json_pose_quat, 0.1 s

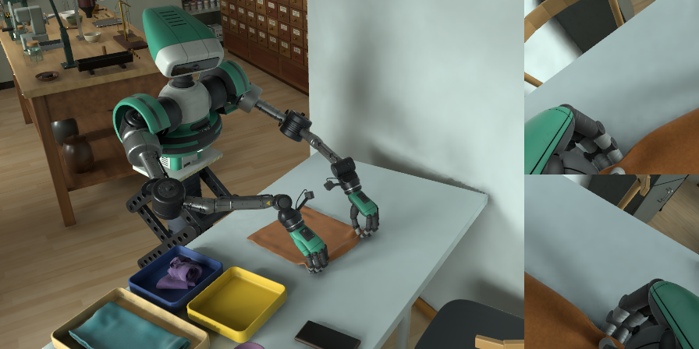R 624 -97 15, -3 12 -99, 99 -15 -5, 2, tips 18 46 120, 21 63 125, 4 63 124, -12 62 121, -27 64 110. L 659 119 15, -6 -12 -99, -100 8 5, 3, tips 16 -42 121, 21 -60 124, 4 -62 124, -12 -60 121, -28 -62 109. Base. Camera 1377 -1274 1075, -55 69 -47, 80 60 -6
{"right": {"position": [0.624, -0.097, 0.015], "rotation": [0.056, -0.757, -0.651, -0.030], "gripper": 0.002, "thumb": [0.018, 0.046, 0.120], "index": [0.021, 0.063, 0.125], "middle": [0.004, 0.063, 0.124], "ring": [-0.012, 0.062, 0.121], "little": [-0.027, 0.064, 0.110]}, "left": {"position": [0.659, 0.119, 0.015], "rotation": [0.060, 0.678, -0.733, 0.023], "gripper": 0.003, "thumb": [0.016, -0.042, 0.121], "index": [0.021, -0.060, 0.124], "middle": [0.004, -0.062, 0.124], "ring": [-0.012, -0.060, 0.121], "little": [-0.028, -0.062, 0.109]}, "base": [0.000, 0.000, 0.000]}

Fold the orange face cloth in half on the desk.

{"right": {"position": [0.621, -0.096, 0.012], "rotation": [0.058, -0.757, -0.650, -0.027], "gripper": 0.000, "thumb": [0.018, 0.056, 0.115], "index": [0.020, 0.050, 0.120], "middle": [0.004, 0.058, 0.123], "ring": [-0.012, 0.059, 0.121], "little": [-0.027, 0.061, 0.110]}, "left": {"position": [0.655, 0.120, 0.010], "rotation": [0.063, 0.678, -0.732, 0.021], "gripper": 0.000, "thumb": [0.017, -0.055, 0.115], "index": [0.020, -0.051, 0.121], "middle": [0.004, -0.058, 0.124], "ring": [-0.012, -0.058, 0.121], "little": [-0.028, -0.061, 0.109]}}
